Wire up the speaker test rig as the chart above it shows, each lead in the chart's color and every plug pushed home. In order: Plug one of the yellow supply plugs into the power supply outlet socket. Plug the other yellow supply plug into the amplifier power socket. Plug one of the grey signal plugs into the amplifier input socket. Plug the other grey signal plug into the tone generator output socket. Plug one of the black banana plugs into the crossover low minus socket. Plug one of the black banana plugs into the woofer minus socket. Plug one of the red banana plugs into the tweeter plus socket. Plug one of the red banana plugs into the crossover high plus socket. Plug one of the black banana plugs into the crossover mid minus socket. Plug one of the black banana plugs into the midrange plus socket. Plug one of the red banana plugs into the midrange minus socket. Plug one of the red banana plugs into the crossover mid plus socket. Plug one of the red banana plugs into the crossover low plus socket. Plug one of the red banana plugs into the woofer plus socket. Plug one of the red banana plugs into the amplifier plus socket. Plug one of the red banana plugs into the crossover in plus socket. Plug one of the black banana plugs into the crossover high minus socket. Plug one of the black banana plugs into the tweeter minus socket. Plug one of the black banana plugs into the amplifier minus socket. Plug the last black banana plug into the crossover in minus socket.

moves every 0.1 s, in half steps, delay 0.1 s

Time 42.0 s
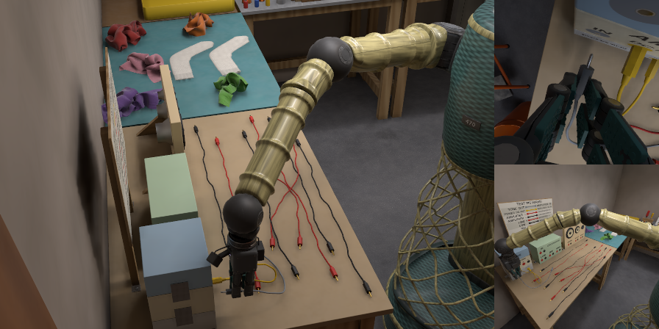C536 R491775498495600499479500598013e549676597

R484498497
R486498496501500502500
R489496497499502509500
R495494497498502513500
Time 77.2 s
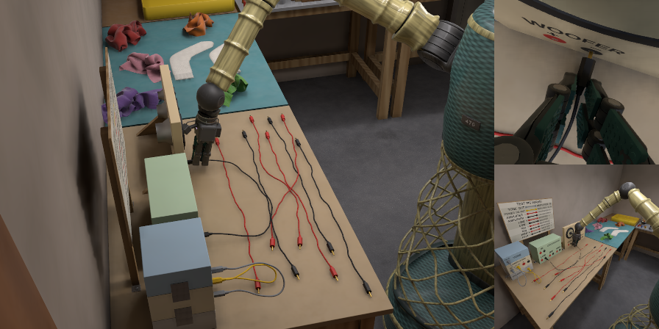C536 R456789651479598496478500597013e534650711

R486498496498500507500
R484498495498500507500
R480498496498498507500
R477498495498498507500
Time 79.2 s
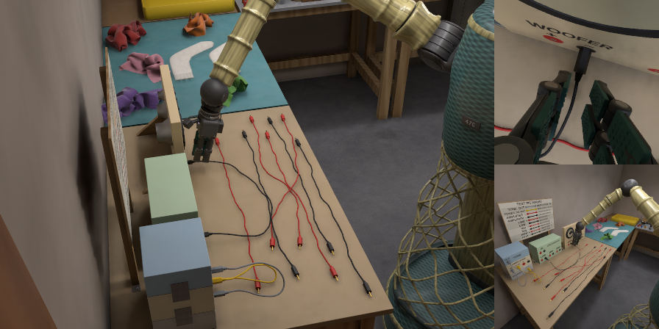C536 R458784652476597496483500598025e536645711

R536476522499548490500
R536478526499554490500
R534482527499556490500e515472487
R530486528498558488500e511482496
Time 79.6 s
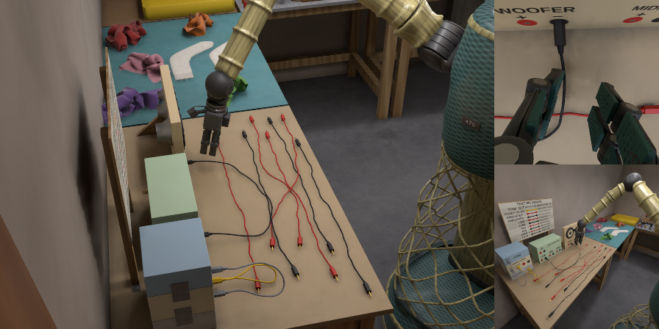C536 R465779657482598503518501598040e541636707

R527490531496558489500e511486501
R523490533496558489500e510488505
R521490533494558489500
R518492536493558492500
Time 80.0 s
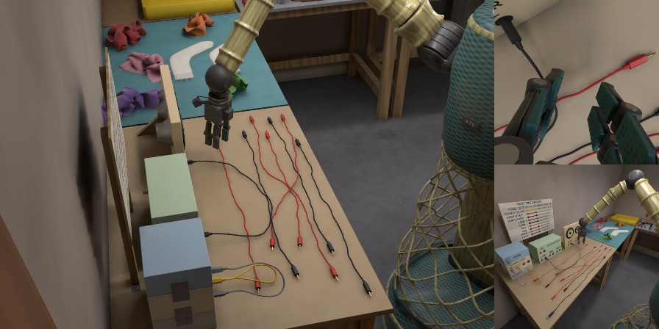C536 R470777663491599505553500584040e543633707

R514494537494558494500
R509496541494558496500e509494516
R505500542494556496500
R499504544497552497500
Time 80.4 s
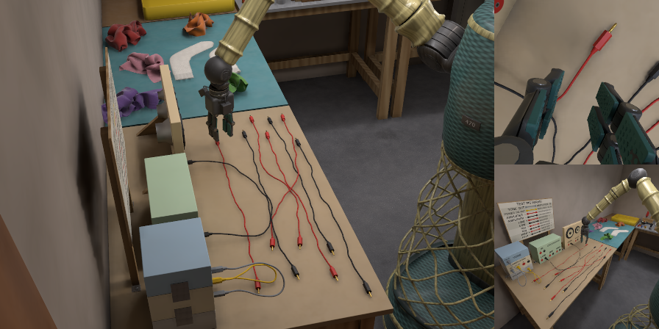C536 R473776673498600502587500548040e546630710

R493506542497546499500
R491510530500532500500
R494516521500520500500
R495520512e490514501
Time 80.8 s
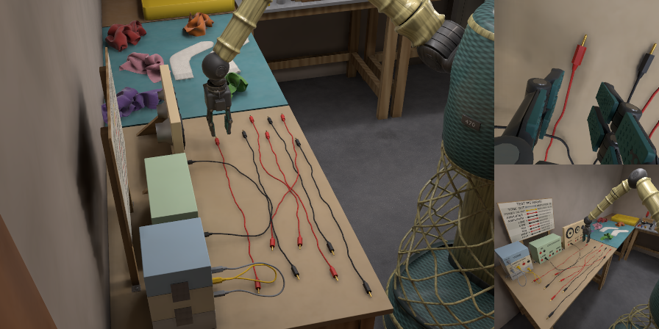C536 R471778681500600501598500520040e546631711

R496522508e489516504
R499514503e492510501
Re497502499
hold
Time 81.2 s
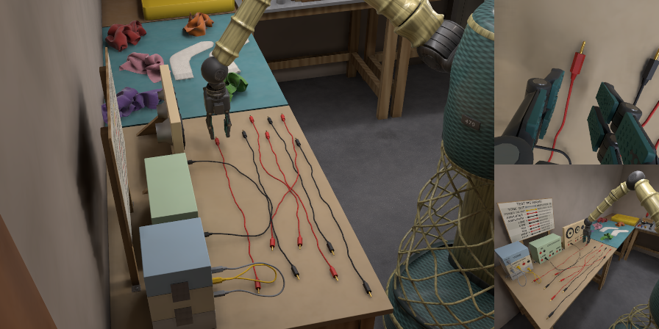C536 R470782682500600501598499519040e544634711

hold
hold
hold
hold
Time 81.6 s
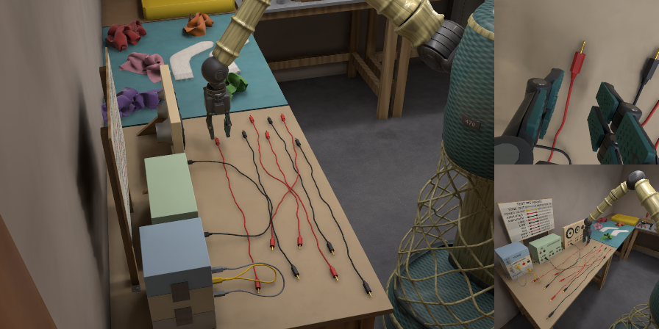C536 R470782682500600501598500519040e544633711

R500498500
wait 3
R497512499501502502482
R495526497
R493536498500502500500e482528502
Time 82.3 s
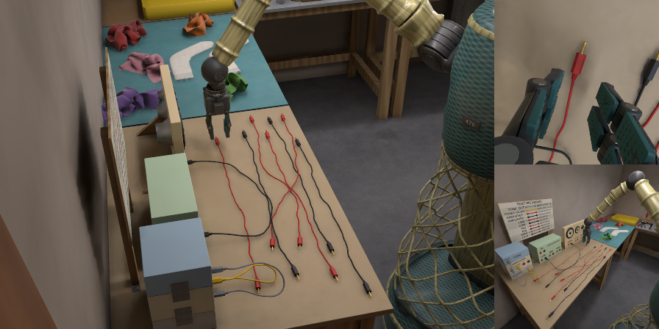C536 R470783682500600501598500518039e543634710

R494538500e481532506
R499538503498502501500e483528499
R500534500
R501526497
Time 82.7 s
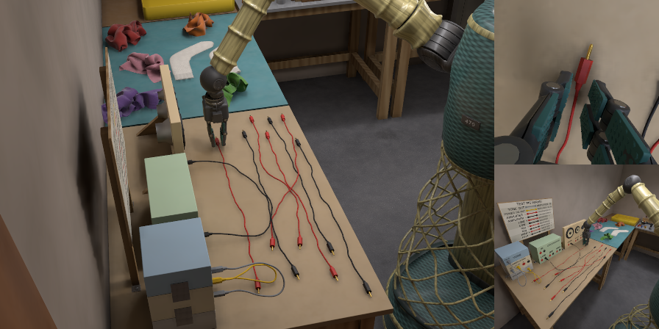C536 R468791682500600501599500517022e539640710

R501514497
R502506499
hold
R500502500500500500478
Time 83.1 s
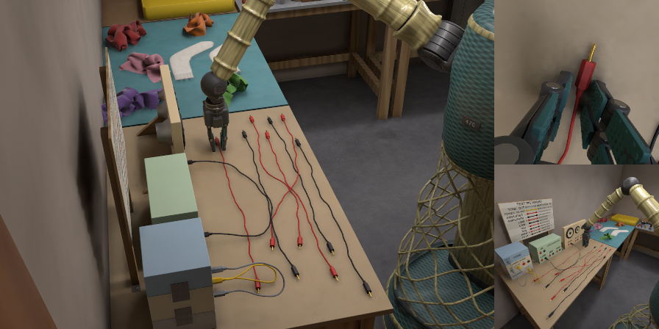C536 R468795682500600500599500516022e538642709

hold
hold
hold
hold
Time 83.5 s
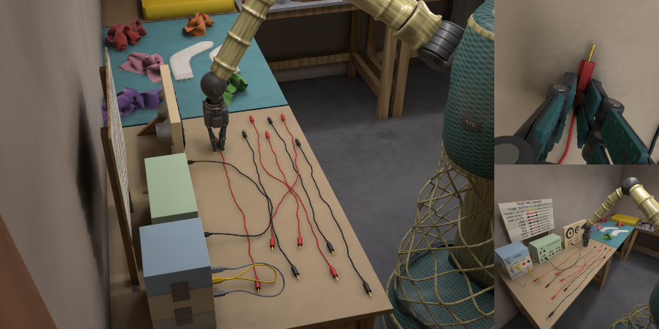C536 R468795682500600500599500516013e538643709

hold
R502488499
R500476500
R501470502502494499500
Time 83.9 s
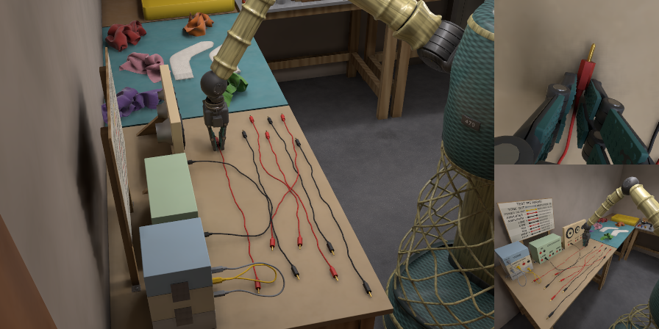C536 R468794682500600500599500516013e538642709

R504470505502484499500
R504470511502470499500e517488534
R504468518503458501500e520494548
R505472523503452501500e520496550
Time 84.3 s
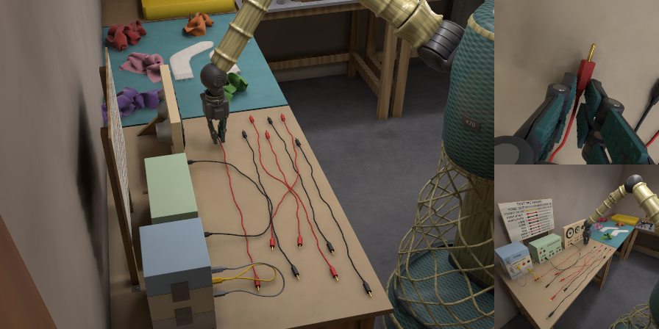C536 R469787684499600501594500533013e541639713

R504480526502448499500
R501488529502446499500
R497494530503446501500
R495500531503446501500e513522553
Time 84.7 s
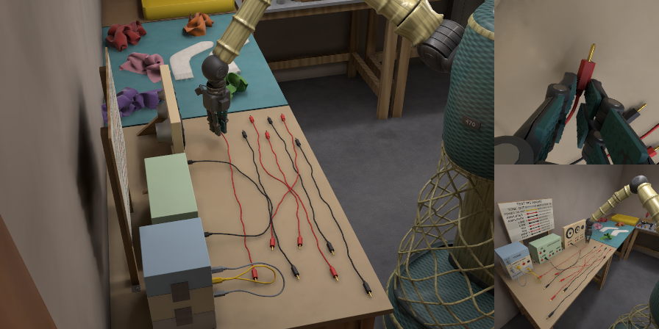C536 R469784690498600502574500567013e545639725

R492502528503446501500e511528553
R487506525503446501500e507532548
R484506522501446502500
R479508521501446502500
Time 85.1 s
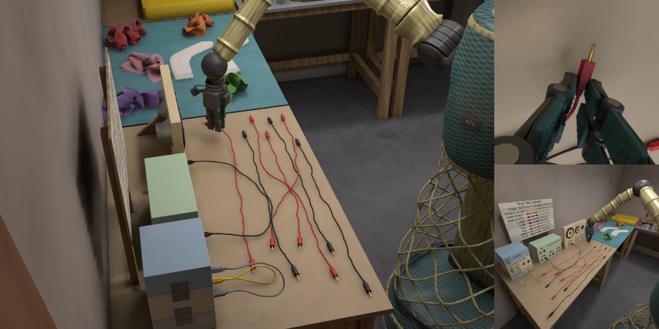C536 R466785696496600502541500591013e547645736

R477510520501446504500e501540537
R473510513501448504500e499544536
R470508510501450502500e497544530
R471508507501458502500e494538521
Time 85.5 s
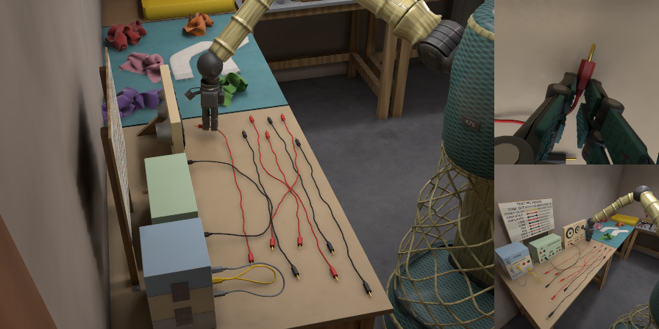C536 R460787700494600500501500600013e548654745

R474508504501468502500e494532514
R477502501501480502500
R480500498501490502500
R484500495501496502500
